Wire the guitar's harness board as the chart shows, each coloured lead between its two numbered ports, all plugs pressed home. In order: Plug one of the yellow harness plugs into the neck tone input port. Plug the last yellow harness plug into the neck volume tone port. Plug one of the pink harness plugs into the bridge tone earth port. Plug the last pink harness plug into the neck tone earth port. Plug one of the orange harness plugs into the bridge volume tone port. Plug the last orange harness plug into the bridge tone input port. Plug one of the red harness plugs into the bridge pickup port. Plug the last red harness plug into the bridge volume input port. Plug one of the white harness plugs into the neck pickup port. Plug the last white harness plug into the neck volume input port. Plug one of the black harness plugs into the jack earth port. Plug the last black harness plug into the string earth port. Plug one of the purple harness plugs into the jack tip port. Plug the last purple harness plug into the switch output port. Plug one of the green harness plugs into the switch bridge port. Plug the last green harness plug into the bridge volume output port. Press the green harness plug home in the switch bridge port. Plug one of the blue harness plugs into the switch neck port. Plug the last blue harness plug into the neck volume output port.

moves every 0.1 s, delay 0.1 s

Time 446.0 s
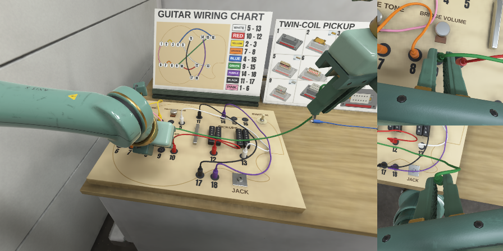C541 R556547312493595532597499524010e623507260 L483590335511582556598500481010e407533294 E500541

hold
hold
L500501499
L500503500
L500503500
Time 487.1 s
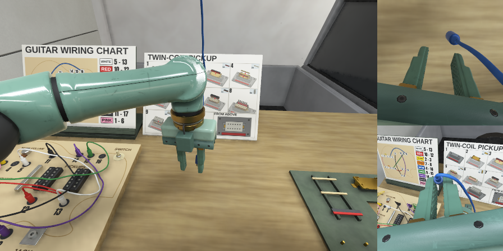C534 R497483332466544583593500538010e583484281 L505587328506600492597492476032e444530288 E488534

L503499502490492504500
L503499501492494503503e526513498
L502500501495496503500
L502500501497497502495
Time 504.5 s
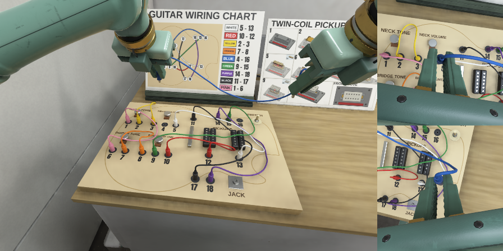C541 R555548329486587548596499529010e623513264 L484555359513582556598500478010e415531298 E500541

L500524502500498500500
L499529503500497500500
L499532503500497500500
L499532503501498500500
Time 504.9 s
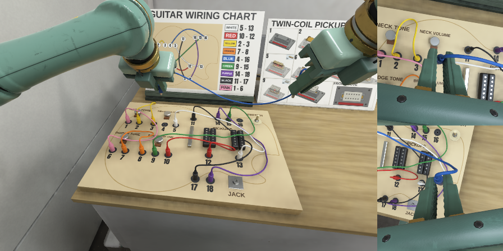C541 R555548329486587548596499529010e623513264 L484566361511582556598500482010e415537298 E500541

L499532502501498500500
L500530500500498500500
L500528500
L500526500
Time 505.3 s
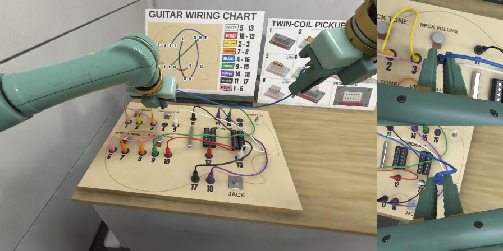C541 R555548329486587548596499529010e623513264 L484580361509582556599500485010e415545299 E500541

L500521499
L500516499
L500511499
L500507499
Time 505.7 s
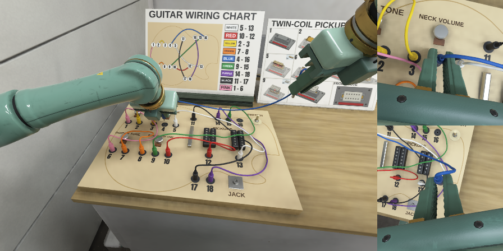C541 R555548329486587548596499529010e623513264 L484589362509582556599500484010e414550298 E500541

hold
L500501499
hold
hold
L499501500
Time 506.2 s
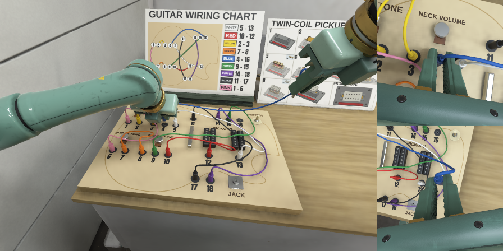C541 R555548329486587548596499529010e623513264 L484590361509582557599500484010e414552298 E500541

L499503500
L499504501
L500503501
L500502500
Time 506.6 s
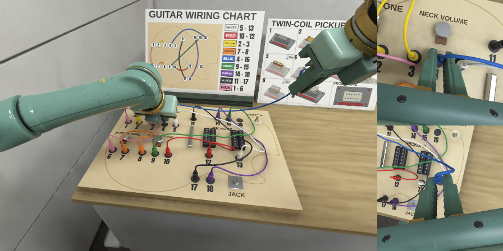C541 R555548329486587548596499529010e623513264 L483592362509582556599500484010e414552298 E500541

L500502499
L500503499
L500503499
L500503499
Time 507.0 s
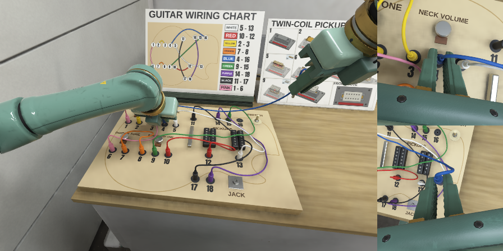C541 R555548329486587548596499529010e623513264 L484593362509582557599500484010e414553298 E500541

L499504499
L499505499
L500506499
L500506499
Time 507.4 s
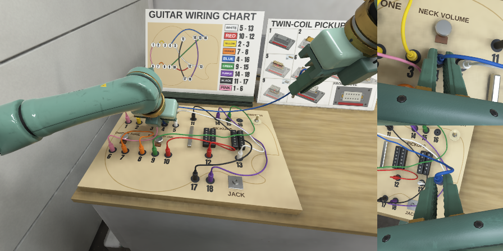C541 R555548329486587548596499529010e623513264 L483594362509581557599500484010e414554298 E500541

L500508499
L500508499
L499508499
hold
